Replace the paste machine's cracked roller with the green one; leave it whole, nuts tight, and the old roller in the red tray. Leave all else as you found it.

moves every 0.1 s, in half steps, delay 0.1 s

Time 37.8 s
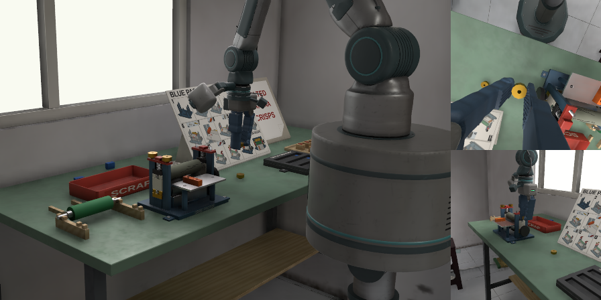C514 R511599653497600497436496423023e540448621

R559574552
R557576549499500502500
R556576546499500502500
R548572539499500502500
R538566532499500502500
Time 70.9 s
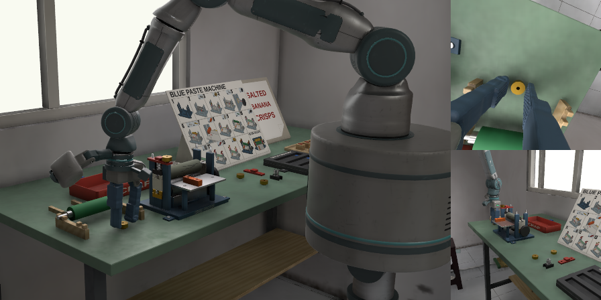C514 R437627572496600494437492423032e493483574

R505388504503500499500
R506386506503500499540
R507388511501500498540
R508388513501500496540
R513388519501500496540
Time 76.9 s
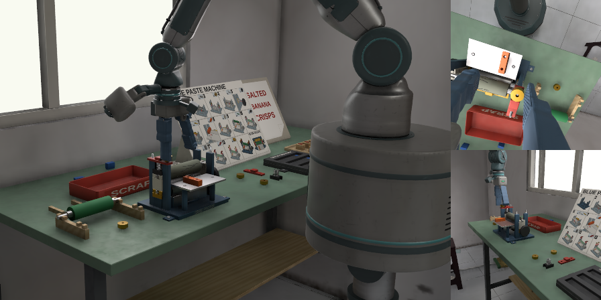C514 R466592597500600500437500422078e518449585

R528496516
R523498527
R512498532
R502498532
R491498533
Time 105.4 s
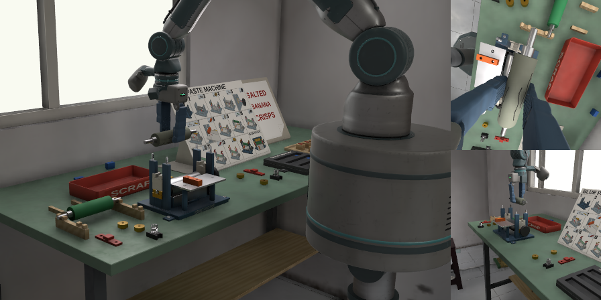C514 R459587629499600501423498563034e520453601

R406520527504500506500
R406524527504500508500
R408530528504500508500
R411532527506500508500
R413536527
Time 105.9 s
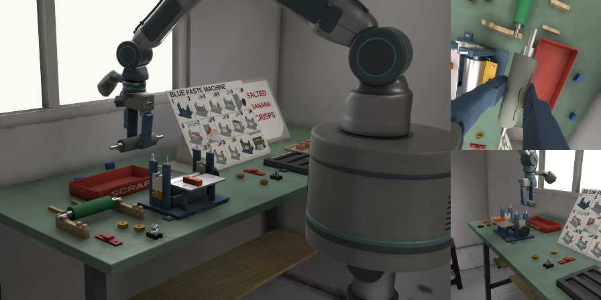C514 R434595637495600504422494563034e508470604

R415540526504498506500
R418546525504498508500
R425546521506500508500
R444536517
R463524511503500505500
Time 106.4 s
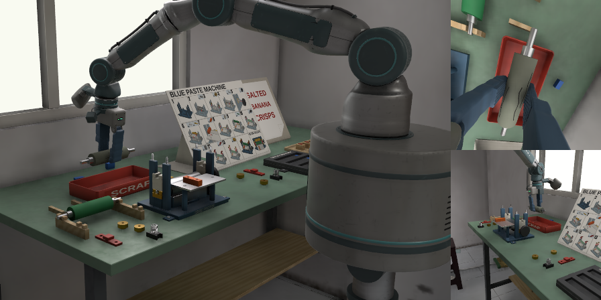C514 R412607643492599508422489562034e497495606

R483510507
hold
hold
hold
R514502513
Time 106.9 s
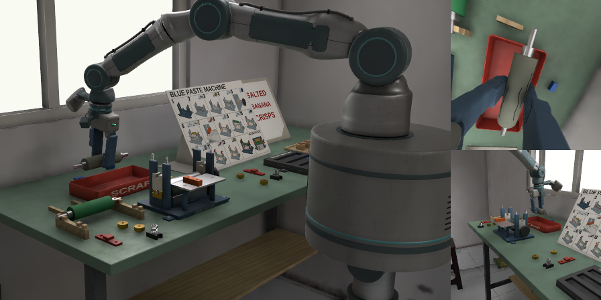C514 R409609644490599508422487562034e495504607

R526510528
R535524539499498502500
R534536537
R524552523
R512562508
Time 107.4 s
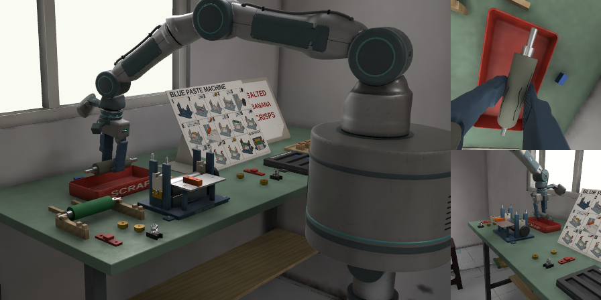C514 R415616652489599508422486561034e497504611

R506554502
R504536501
R503518499
R503510499500500500514
R504504499500500500507
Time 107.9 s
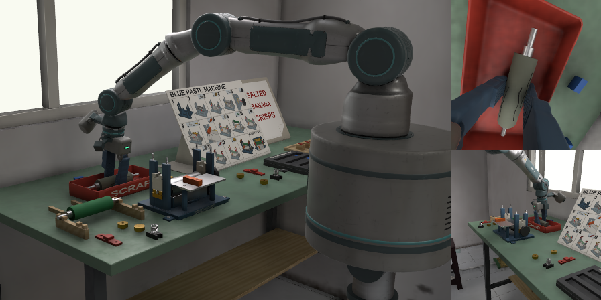C514 R415628652489599508422486561034e496514612

R504498499
hold
hold
hold
R502480501
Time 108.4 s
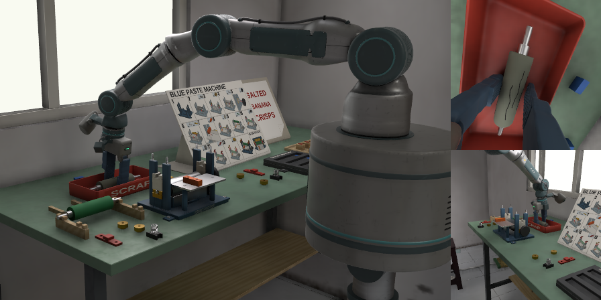C514 R415628652489599508422486561042e496514612

R499458502
R499432504500500500505
R503422499
R503422486
R503434467499500497497
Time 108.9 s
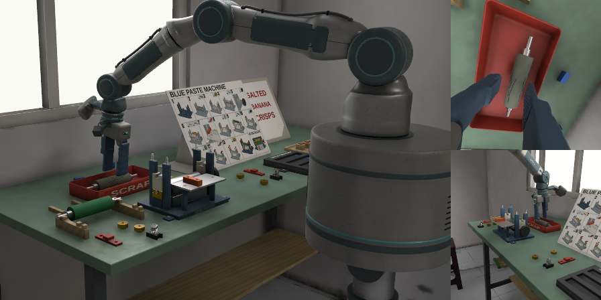C514 R415615652489599508422486561047e497506612

R501442441497500495500
R499450417496502494500
R500464401496502494504
R500482394496502494500
R500500394496502494500
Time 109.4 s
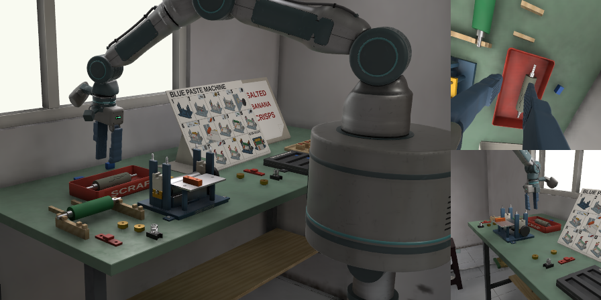C514 R414603633493600506422490562047e497492603

R500512394496502494500
R500520394496500494500
R499524396496500494500
R502528399496502494500
R502528408495502496500
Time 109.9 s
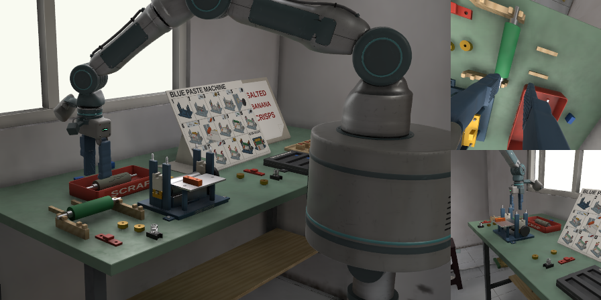C514 R413608606498600503423496563047e493491590

R502530431495500496500
R502526456
R503514480
hold
R502496501
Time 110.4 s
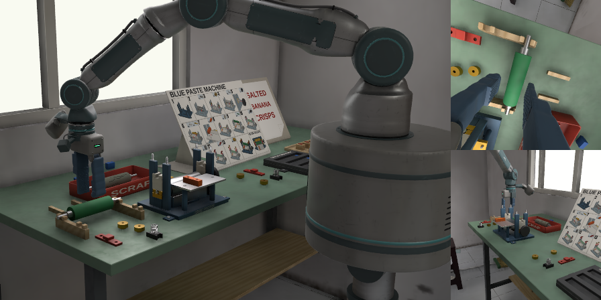C514 R412614593500600501423500564047e490496582

hold
hold
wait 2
R503496503
hold
hold
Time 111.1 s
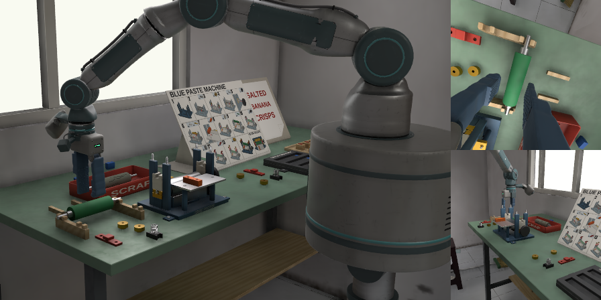C514 R412614593500600500423500564047e490496582

hold
R503512497
R503528497
R505546497498502499500
R505552497
R507544498
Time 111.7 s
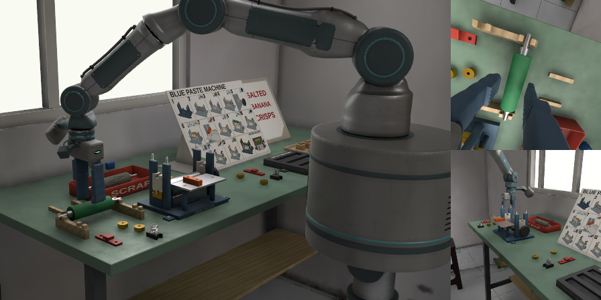C514 R412620592500600500423500564047e489500582

R505528497
R505514497
R505506497
R504500499
hold
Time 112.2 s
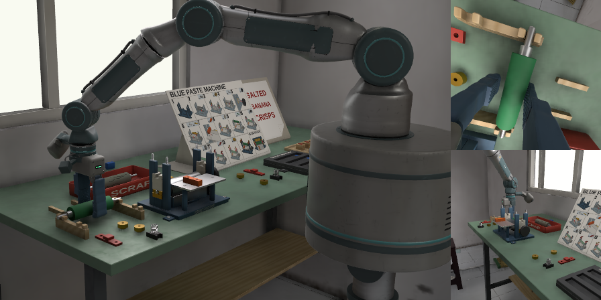C514 R413628592501600500423501564047e488506582

hold
R504496501500500500477
hold
hold
hold
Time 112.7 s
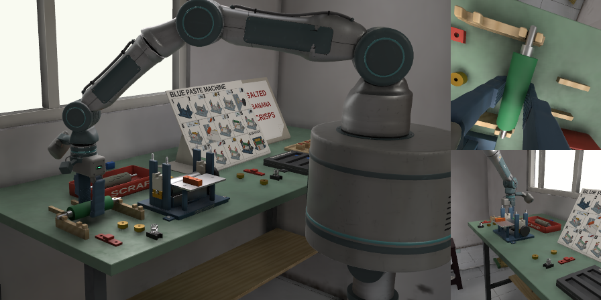C514 R413628592501600500423501564033e488506582

R502494501
R500484500
R500472500
R502454501
R504448501
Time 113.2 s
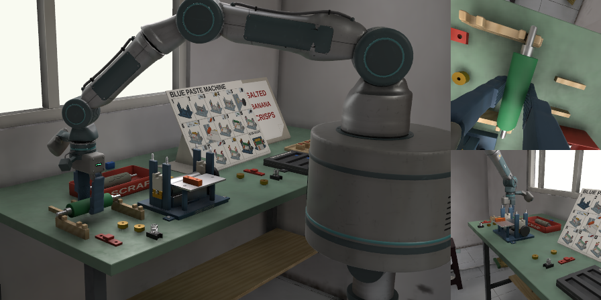C514 R413625592500600500423500564033e488504582

R502450501
R502464501500500500500
R502478501
R504490499
hold
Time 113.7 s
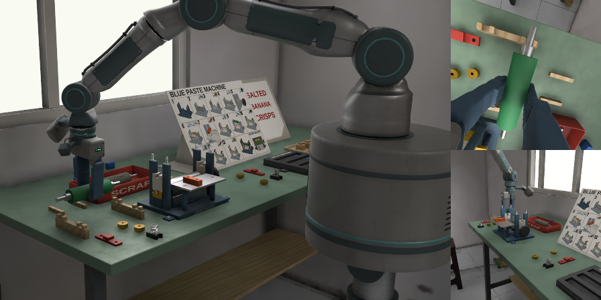C514 R413617592500600500423500564033e490497582

hold
R509478505
R518458510
R530430519
R541416522
R547408529500498500500
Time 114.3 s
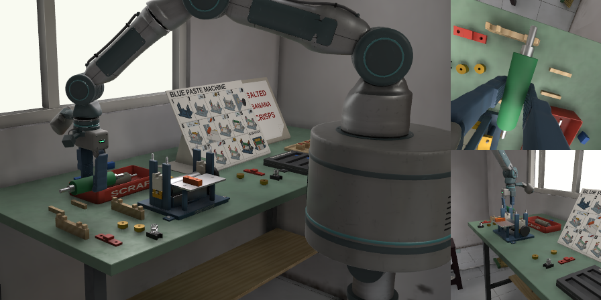C514 R416610594500600500423500564033e493488583

R554410533
R563416538
R571424541
R579440548
R584456552
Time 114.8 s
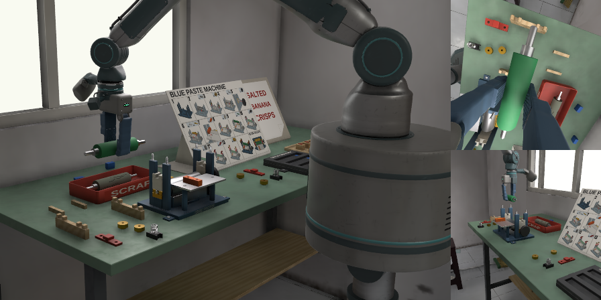C514 R431589602499600500423499564033e505465587

R591478556
R593496557
R593512557
R590520554499498497500
R583530549
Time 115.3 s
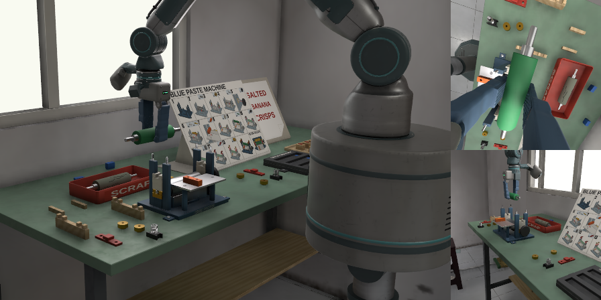C514 R453585616499600500423499564033e517453594

R574538544
R551548530
R528558516
R511568504
R504570499
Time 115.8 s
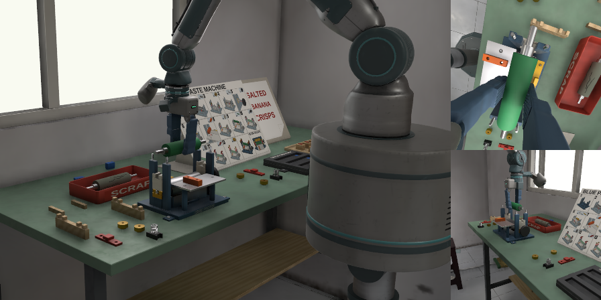C514 R469597626500600499422500563033e518455602

R503556499
R503536499
R501516498
R503508499
hold
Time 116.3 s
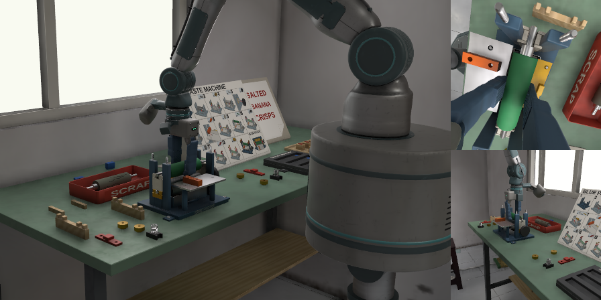C514 R469610626500600500423500564033e512464605

hold
hold
hold
R503498499500498500514
R503498499500498500513
hold
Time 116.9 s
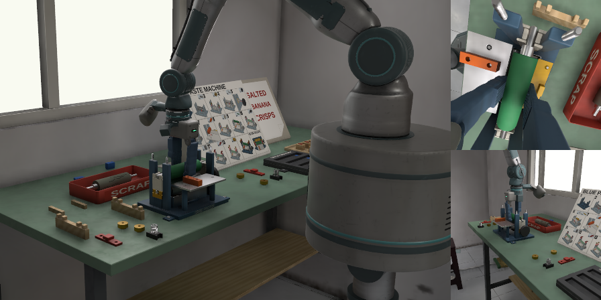C514 R469611626500600500423500564033e512464605

hold
R500488500
R497468501
R497440503499496502500
R501414504500490500500
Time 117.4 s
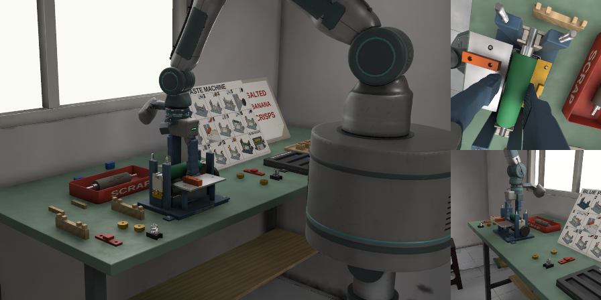C514 R468608626500600500422500563046e513463605

R509400510500480500500
R523398518500470500500
R542410533500464500484
R557428549500462500500
R571452560500460500500
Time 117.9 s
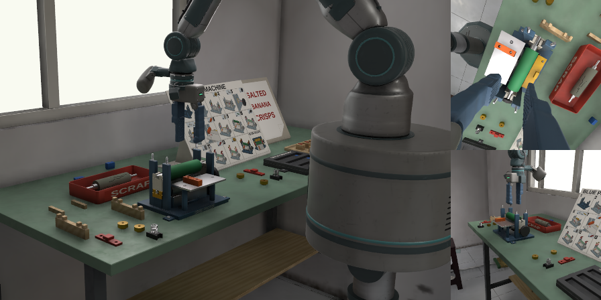C514 R472585630499600500411499546046e526447602

R577470564500460500500
R581486566500462500500
R582496568500462500500
R584506569500462500500
R582514568500460500500
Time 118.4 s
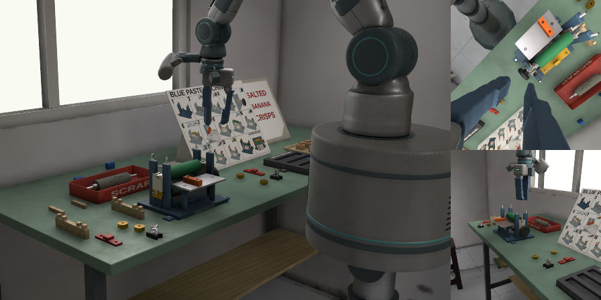C514 R492578646498600500401498512030e540441608

R581524566500460500500
R578532562500460500500
R577540560500462500500
R573548559502462501500
R569554557502460501500
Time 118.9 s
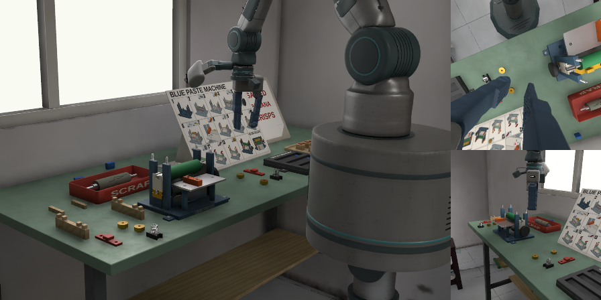C514 R513586663497600498403497476030e548444621

R567560552500460500500
R562566548501460498500
R558572547502462501500
R554576541502462501500
R552580539500462500500
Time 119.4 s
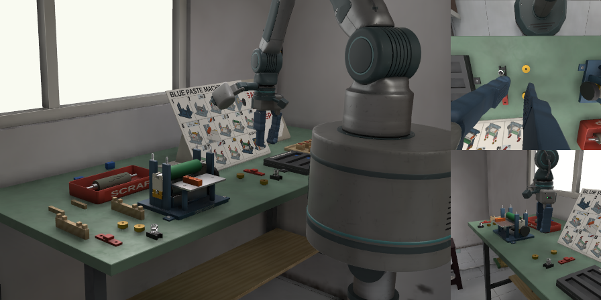C514 R530603677497600497418496443030e553455638

R544572532500466500500
R531556525502472501500
R518534515503482499500
R509514503
hold
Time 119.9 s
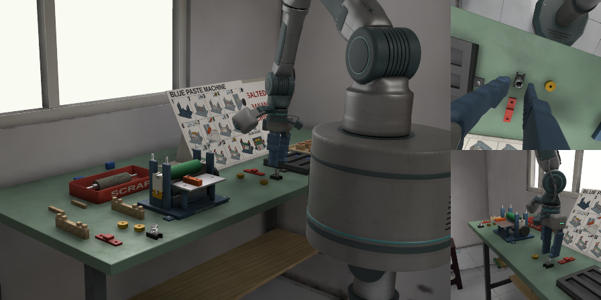C514 R540619686497600496436495423030e557469650

hold
hold
hold
hold
R497498495
hold
